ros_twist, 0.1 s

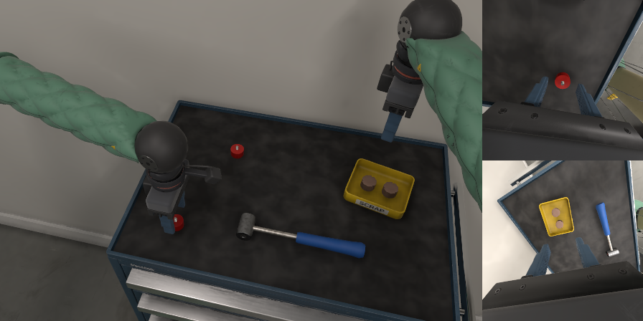R 816 -435 223, 0 0 -100, -100 9 0, 50. L 590 -79 41, -1 1 -100, -99 -14 1, 55. Camera 177 -386 817, 59 23 -77, 36 -93 0

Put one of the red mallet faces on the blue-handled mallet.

right_twist: {linear: {x: 0.001, y: 0.001, z: 0.000}, angular: {x: 0.00, y: 0.00, z: 0.00}}
right_gripper: {position: 0.050}
left_twist: {linear: {x: 0.008, y: 0.005, z: -0.060}, angular: {x: 0.05, y: -0.05, z: 0.00}}
left_gripper: {position: 0.046}
